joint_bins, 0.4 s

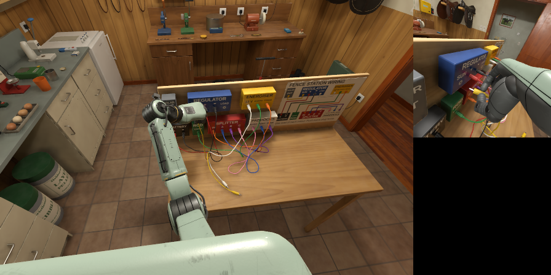R joints -105 40 82 -52 -95 81, 71 714 269, 16 41 -90, 95 19 25, 0, tips 23 42 129, 25 67 131, 8 54 76, -14 52 67. Torso joints 729. Base. Head 83 48. Camera 39 79 847, 8 66 -74, 99 -12 0

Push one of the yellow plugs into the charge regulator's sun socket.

122 148 79 104 117 168 0 128 129 128 127 128 128 128 128 128 128 128 128 128 128 128 128 128 128
